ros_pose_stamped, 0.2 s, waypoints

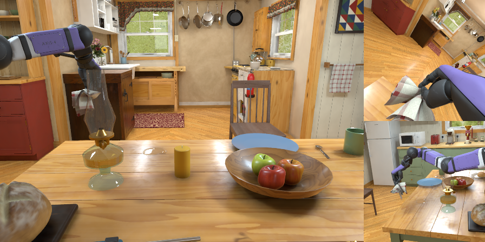R 631 -336 248, 1 -1 -100, 100 8 1, 0, tips 18 56 115, 26 63 123, 4 45 118, -12 52 120, -27 54 107. Base. Camera -405 -713 390, 97 -1 -26, -1 -100 -1
pose: {position: {x: 0.6310, y: -0.3362, z: 0.2479}, orientation: {x: 0.680, y: 0.733, z: 0.000, w: 0.006}}
gripper: {position: 0.0000}
thumb: {thumb_x: 0.0178, thumb_y: 0.0561, thumb_z: 0.1146}
index: {index_x: 0.0264, index_y: 0.0634, index_z: 0.1230}
middle: {middle_x: 0.0041, middle_y: 0.0450, middle_z: 0.1183}
ring: {ring_x: -0.0123, ring_y: 0.0525, ring_z: 0.1197}
little: {little_x: -0.0274, little_y: 0.0542, little_z: 0.1070}
base: {forward: 0.0000, left: 0.0000, turn_left: 0.000}

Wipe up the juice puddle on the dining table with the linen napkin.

pose: {position: {x: 0.6371, y: -0.3396, z: 0.2819}, orientation: {x: 0.680, y: 0.733, z: 0.000, w: 0.004}}
thumb: {thumb_x: 0.0203, thumb_y: 0.0741, thumb_z: 0.1016}
index: {index_x: 0.0201, index_y: 0.0397, index_z: 0.1150}
middle: {middle_x: 0.0044, middle_y: 0.0436, middle_z: 0.1175}
ring: {ring_x: -0.0123, ring_y: 0.0515, ring_z: 0.1197}
little: {little_x: -0.0273, little_y: 0.0540, little_z: 0.1072}
